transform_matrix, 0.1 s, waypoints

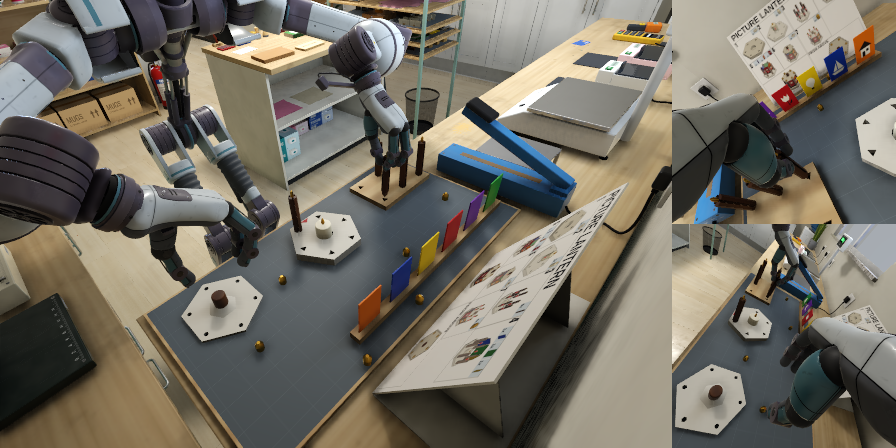R 743 -326 214, 0 0 -100, 17 99 0, 62, tips 21 17 153, 30 99 155, 5 99 155. L 680 155 141, 0 0 -100, -100 0 0, 8, tips 22 -45 153, 30 -71 154, 5 -74 155. Base. Camera 1161 -437 610, -57 49 -66, 70 71 -7
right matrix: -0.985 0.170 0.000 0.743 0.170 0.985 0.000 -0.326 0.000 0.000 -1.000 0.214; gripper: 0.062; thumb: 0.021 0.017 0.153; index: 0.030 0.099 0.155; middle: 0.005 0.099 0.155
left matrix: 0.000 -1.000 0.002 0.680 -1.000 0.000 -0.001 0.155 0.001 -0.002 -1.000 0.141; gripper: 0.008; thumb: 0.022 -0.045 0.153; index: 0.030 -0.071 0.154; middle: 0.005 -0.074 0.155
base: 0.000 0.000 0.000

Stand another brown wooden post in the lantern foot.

right matrix: -0.984 0.180 0.001 0.742 0.180 0.984 0.007 -0.326 0.001 0.007 -1.000 0.214; gripper: 0.061; index: 0.030 0.098 0.155
left matrix: 0.001 -1.000 0.000 0.680 -1.000 -0.001 0.000 0.151 0.000 0.000 -1.000 0.189; gripper: 0.000; thumb: 0.023 -0.063 0.146; index: 0.029 -0.060 0.150; middle: 0.006 -0.065 0.151
